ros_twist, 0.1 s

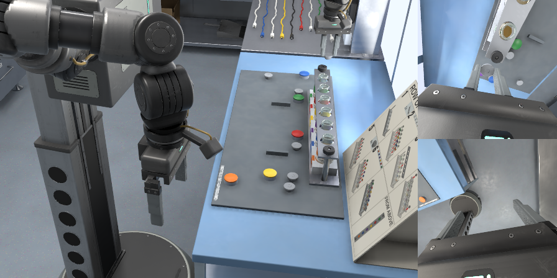R 394 -486 319, 0 0 -100, 0 -100 0, 110. L 591 503 164, 1 0 -100, -96 -27 0, 29. Base. Camera 651 -1112 915, -23 78 -58, 96 28 0

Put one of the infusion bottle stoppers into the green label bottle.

right_twist: {linear: {x: 0.000, y: 0.000, z: 0.000}, angular: {x: 0.00, y: 0.00, z: 0.00}}
right_gripper: {position: 0.110}
left_twist: {linear: {x: -0.008, y: -0.220, z: 0.021}, angular: {x: -0.01, y: 0.02, z: -0.27}}
left_gripper: {position: 0.020}
cmd_vel: {linear: {x: 0.000, y: 0.000}, angular: {z: 0.00}}
